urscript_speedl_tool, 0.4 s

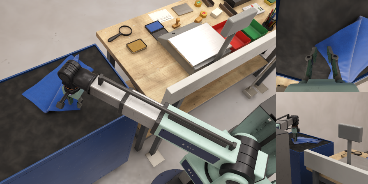R -161 998 574, 0 100 0, -93 0 36, 31. Base. Camera 1117, 10 83 55, 99 -12 0

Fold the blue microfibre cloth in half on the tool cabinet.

speedl(in_tool([-0.004, -0.002, 0.017, 0.00, 0.00, 0.44]), a=5)
rq_move(173)
set_base([0.000, 0.000, 0.000])
